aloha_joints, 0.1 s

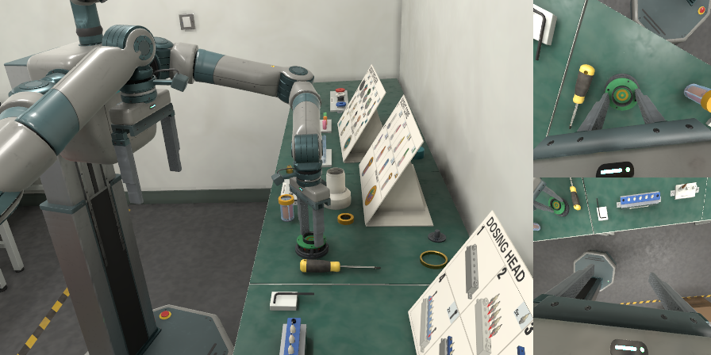R joints 85 61 -54 132 -69 115 -105, 414 -319 376, 0 0 -100, 0 -100 0, 128. L joints 75 20 -96 90 76 -79 -58, 603 48 45, 0 0 -100, -76 66 0, 60. Torso joints 768. Base. Camera 963 -1026 780, -37 82 -44, 93 37 -9
[1.317, 0.344, -1.676, 1.576, 1.325, -1.384, -1.018, 0.47, 1.491, 1.060, -0.938, 2.302, -1.203, 2.007, -1.830, 1.00, 0.768, 0.000, 0.000, 0.000]

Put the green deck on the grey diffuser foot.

[1.317, 0.345, -1.675, 1.580, 1.325, -1.384, -1.015, 0.44, 1.492, 1.060, -0.938, 2.302, -1.201, 2.008, -1.829, 1.00, 0.767, 0.000, 0.000, 0.000]
